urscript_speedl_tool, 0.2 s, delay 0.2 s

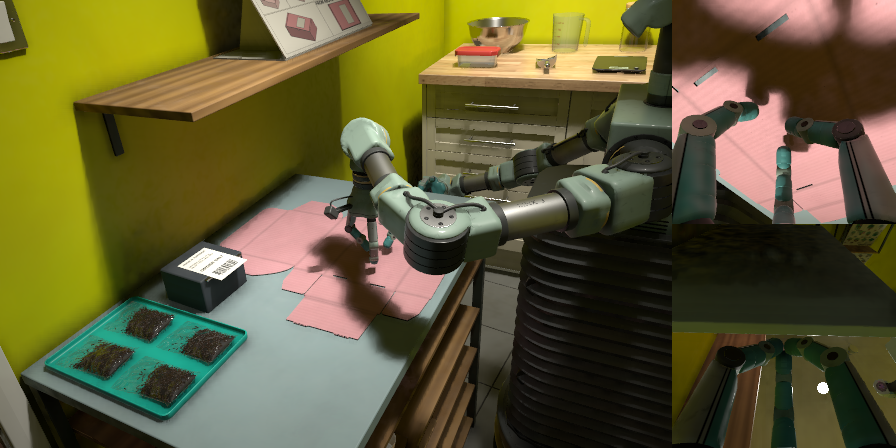R 184 656 1351, -45 -34 -83, 85 -45 -27, 2, tips 0 -10 147, 8 5 147, -8 4 147. L 28 580 954, 0 100 0, -88 0 48, 41, tips 0 10 140, 32 -19 146, -32 -19 146. Base. Camera 1413, -4 48 88, 100 8 0

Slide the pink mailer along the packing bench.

speedl(in_tool([0.000, 0.000, 0.000, 0.00, 0.00, 0.00]), a=5) # right
rq_move(250) # right
set_thumb([0.000, 0.000, 0.000]) # right
set_index([0.000, 0.000, 0.000]) # right
set_middle([0.000, 0.000, 0.000]) # right
speedl(in_tool([0.000, 0.000, 0.000, 0.00, 0.00, 0.00]), a=5) # left
rq_move(169) # left
set_thumb([0.000, -0.047, -0.032]) # left
set_index([0.000, 0.000, 0.000]) # left
set_middle([0.000, 0.000, 0.000]) # left
set_base([0.000, 0.000, 0.00])
